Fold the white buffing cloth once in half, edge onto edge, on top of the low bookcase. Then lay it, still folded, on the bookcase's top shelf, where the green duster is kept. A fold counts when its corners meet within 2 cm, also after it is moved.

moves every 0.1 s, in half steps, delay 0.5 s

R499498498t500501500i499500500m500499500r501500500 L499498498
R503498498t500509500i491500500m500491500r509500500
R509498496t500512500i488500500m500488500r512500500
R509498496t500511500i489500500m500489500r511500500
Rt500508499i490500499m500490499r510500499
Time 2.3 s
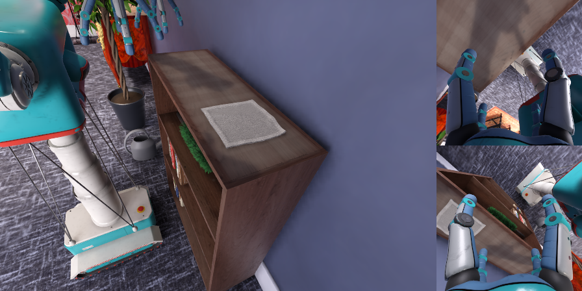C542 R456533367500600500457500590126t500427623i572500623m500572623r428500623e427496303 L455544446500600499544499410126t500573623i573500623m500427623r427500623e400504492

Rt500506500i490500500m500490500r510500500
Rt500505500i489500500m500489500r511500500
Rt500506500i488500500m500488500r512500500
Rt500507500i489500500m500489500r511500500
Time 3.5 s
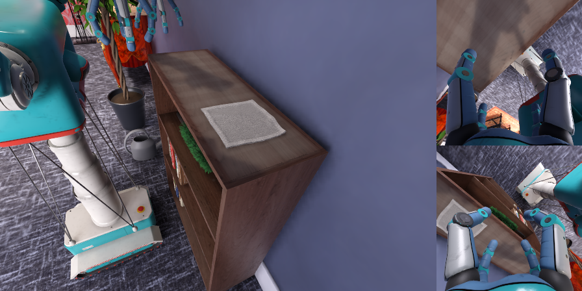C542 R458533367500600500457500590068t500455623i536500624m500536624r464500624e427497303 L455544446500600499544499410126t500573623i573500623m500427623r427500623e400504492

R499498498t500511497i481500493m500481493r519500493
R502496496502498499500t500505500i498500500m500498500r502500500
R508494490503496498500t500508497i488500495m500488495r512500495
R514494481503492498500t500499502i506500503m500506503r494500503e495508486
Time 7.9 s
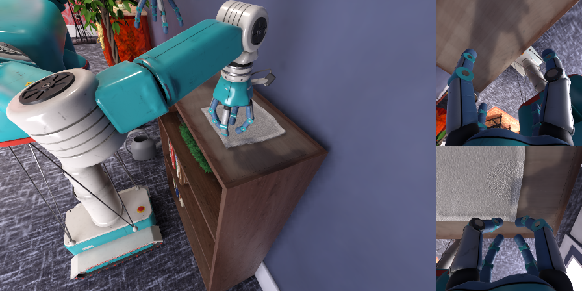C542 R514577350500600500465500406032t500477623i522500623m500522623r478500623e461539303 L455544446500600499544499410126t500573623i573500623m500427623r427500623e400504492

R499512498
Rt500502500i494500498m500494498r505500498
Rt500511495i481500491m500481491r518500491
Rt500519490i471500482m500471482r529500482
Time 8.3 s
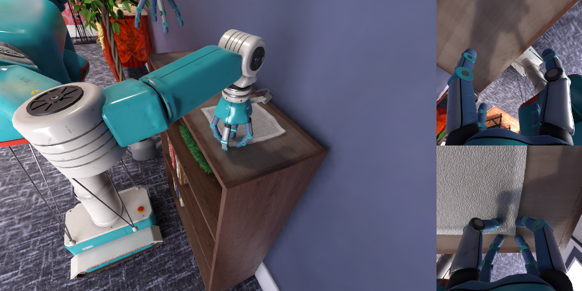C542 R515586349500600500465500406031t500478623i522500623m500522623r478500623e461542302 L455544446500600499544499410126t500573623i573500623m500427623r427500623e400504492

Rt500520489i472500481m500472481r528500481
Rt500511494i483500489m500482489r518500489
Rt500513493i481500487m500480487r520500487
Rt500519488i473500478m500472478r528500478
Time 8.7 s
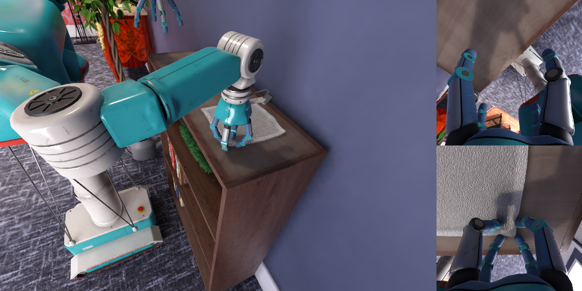C542 R515586350501600501465501406022t500481621i517500621m500517621r483500621e461542302 L454544447500600499544499410126t500573623i573500623m500427623r427500623e400504492

Rt500520486i471500476m500471476r529500476
Rt500521485i471500474m500470474r530500474
Rt500521485i470500474
R497496499
R499486503
R503474512t500522484i470500473r530500473
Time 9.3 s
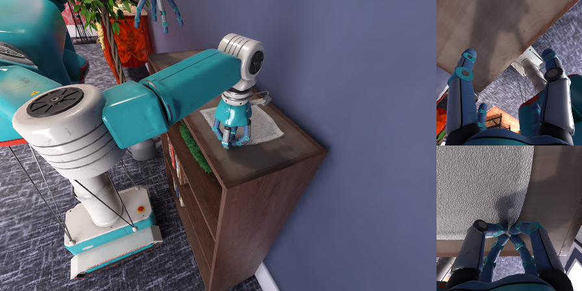C542 R516587350501600500465500406007t500489618i508500618m500509618r491500618e461543302 L455544446500600499544499410126t500573623i573500623m500427623r427500623e400504492

R505466521m500470473
R502476513
hold
R499496498
hold
R499496503
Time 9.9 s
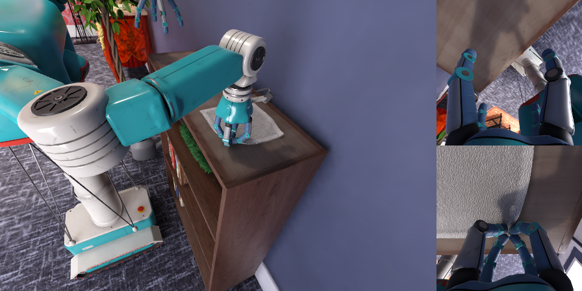C542 R516584351500600500465500406007t500489619i508500618m500509618r491500618e463542305 L455544446500600499544499410126t500573623i573500623m500427623r427500623e400504492

R507492522500498500500
R514486541500496500500
R515482558500492500500
R511484563500484500500
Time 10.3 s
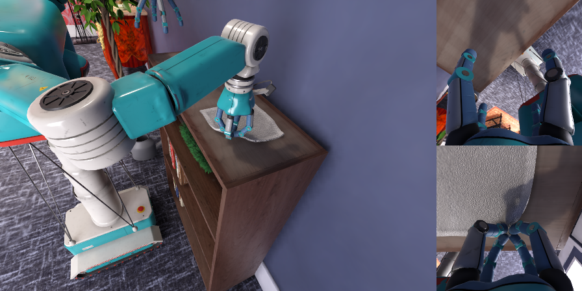C542 R517582353500600500465500406007t500489619i508500618m500509618r491500618e464541305 L455544446500600499544499410126t500573623i573500623m500427623r427500623e400504492

R502490552502474499500
R491494537502466499500
R488498525500462500500
R491498518499462498500
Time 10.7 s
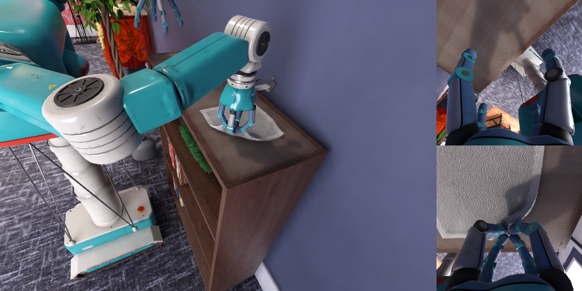C542 R519580361500600500468500405007t500489619i508500618m500509618r491500618e468542313 L455544446500600499544499410126t500573623i573500623m500427623r427500623e400504492

R491500516500464500500
R491500516500462500500
R488500515500462500500r530500472
R487498516500462500500
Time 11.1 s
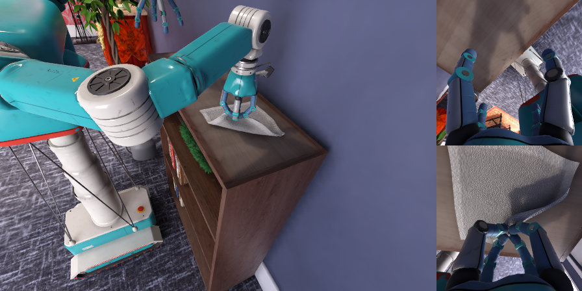C542 R519579370500600500488500401006t500489619i508500618m500509618r491500618e471542319 L455544446500600499544499410126t500573623i573500623m500427623r427500623e400504492

R484498516500462500500
R482498512500462500500
R480500509500464500500
R480500509500464500500
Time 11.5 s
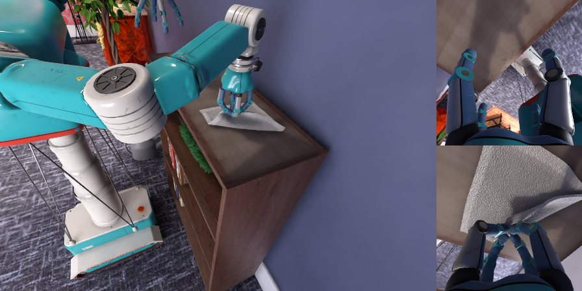C542 R517579373500600500517500401006t500489619i508500618m500509618r492500618e471543320 L455544446500600499544499410126t500573623i573500623m500427623r427500623e400504492

R480500509502462499500
R481500508500462500500
R482500505500462500500
R483500504500462500500
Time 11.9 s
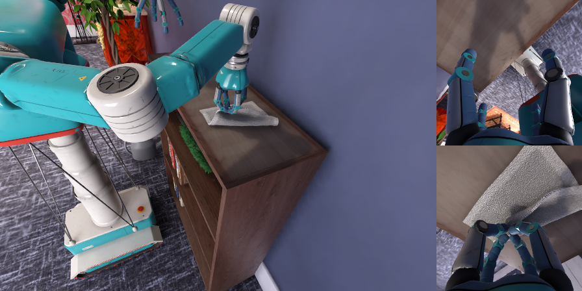C542 R514580377500600500544500410006t500489619i508500618m500508618r492500618e472543321 L455544446500600499544499410126t500573623i573500623m500427623r427500623e400504492

R485502503500462500500
R485504503500462500500
R485504503500464500500
R486502500500466500500m500470474
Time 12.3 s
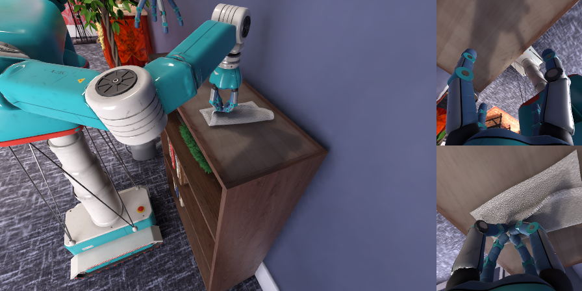C542 R510580379500600500568500427006t500489619i508500618m500508618r492500618e471544320 L455544446500600499544499410126t500573623i573500623m500427623r427500623e400504492

R490500500500478500500
Rr530500472
hold
hold
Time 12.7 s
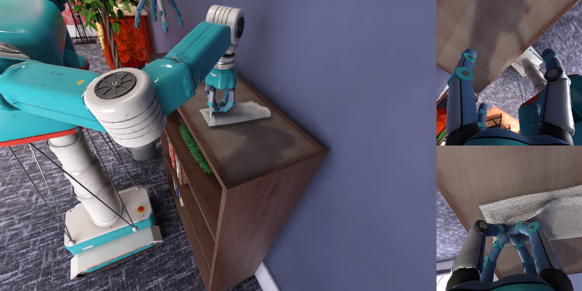C542 R507582380500600500586500449006t500489619i508500618m500508617r492500618e471545319 L455544446500600499544499410126t500573623i573500623m500427623r427500623e400504492

R500504507
R505508514r530500473
R502504511t500515490i479500483m500479484r522500483
Rt500499500i498500499m500498499r502500498
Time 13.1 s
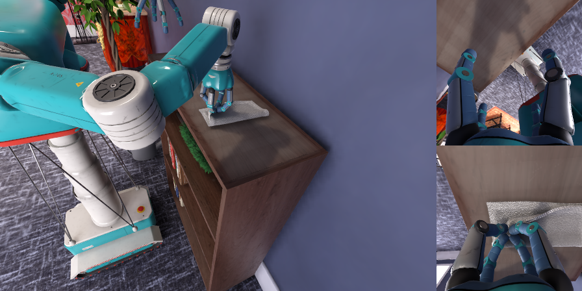C542 R506582380500600500592500461006t500489619i508500618m500508617r492500618e471545319 L455544446500600499544499410126t500573623i573500623m500427623r427500623e400504492

Rt500488504i514500505m500514505r486500504
R499498498t500486504i517500505m500517505r483500504
Rt500487504i518500504m500518505r482500504
Rt500495501i509500502m500509502r491500502
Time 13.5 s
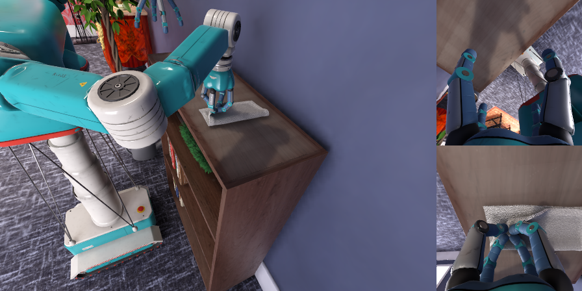C542 R507584382500600500592500461006t500489619i508500618m500508618r492500618e472546320 L455544446500600499544499410126t500573623i573500623m500427623r427500623e400504492

Ri503500500m500503501r497500501
R497494499t500497500i503500500m500503500r497500500
R497484499
R499472498e499480503
